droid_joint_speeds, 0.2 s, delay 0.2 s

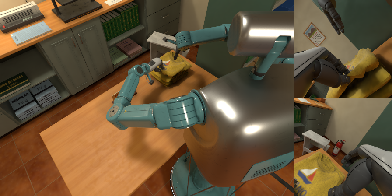R joints 100 -4 -91 82 54 -108 135, 540 42 213, 23 13 -96, 64 -77 5, 70, tips 15 4 124, 21 89 126, 4 90 125. L joints 46 47 -47 94 103 -32 -50, 561 143 107, 30 -46 -84, -45 71 -55, 0, tips 14 -38 125, 22 -50 126, 4 -52 125. Torso joints 284. Base. Camera -209 411 880, 59 -13 -80, -27 -96 -5

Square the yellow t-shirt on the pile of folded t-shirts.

[0.00, 0.00, 0.00, 0.00, 0.00, 0.00, 0.00, 0.27, 0.000, 0.000, 0.000, 0.000, 0.000, 0.000, 0.000, 0.000, 0.000, 0.07, 0.05, 0.00, 0.07, -0.04, -0.03, 0.13, 1.00, 0.000, 0.000, 0.000, 0.000, 0.000, 0.000, 0.000, 0.000, 0.000, 0.000, 0.000, 0.000, 0.00]
